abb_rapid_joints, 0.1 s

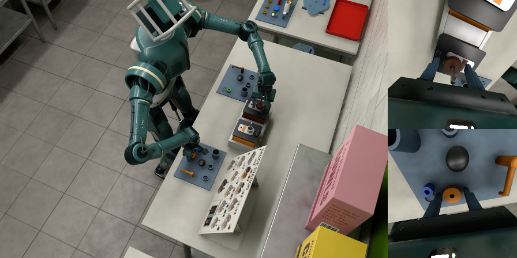R joints 56 69 -97 125 -124 67 64, 290 -273 24, 0 0 -100, 1 -100 0, 52. L joints 80 18 -87 75 -99 87 -26, 526 69 159, 0 0 -100, -99 -13 1, 61. Torso joints 462. Base. Camera 664 -1018 1679, -22 46 -86, 91 41 -2
T_ROB_R: MoveAbsJ [55.8,68.5,-97.1,124.7,-124.4,66.9,63.6], vmax, fine, tool0;
T_ROB_R: g_MoveTo 52.4;
T_ROB_L: MoveAbsJ [79.8,18.5,-86.9,75.1,-99.0,87.4,-25.8], vmax, fine, tool0;
T_ROB_L: g_MoveTo 60.6;
Set_torso [461.5];
Set_base [0.0,0.0,0.0];

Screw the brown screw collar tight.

T_ROB_L: MoveAbsJ [79.4,18.5,-86.3,75.2,-99.5,87.7,-10.8], vmax, fine, tool0;
